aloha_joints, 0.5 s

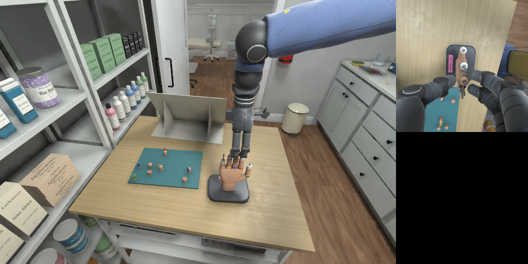R joints 126 35 -120 123 -69 23 -1, 618 -161 1118, -5 -1 -100, -99 9 5, 22, tips 0 -23 177, 15 22 178, -15 22 178. Torso joints 739. Camera 143 -8 1568, 79 -2 -61, -3 -100 0
[2.197, 0.614, -2.087, 2.153, -1.209, 0.396, -0.012, 0.15, 0.000, -0.023, 0.177, 0.015, 0.022, 0.178, -0.015, 0.022, 0.178, 0.739]

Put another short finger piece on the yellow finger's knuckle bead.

[2.216, 0.612, -2.071, 2.146, -1.225, 0.426, -0.016, 0.17, 0.000, -0.025, 0.177, 0.015, 0.023, 0.178, -0.015, 0.024, 0.178, 0.739]
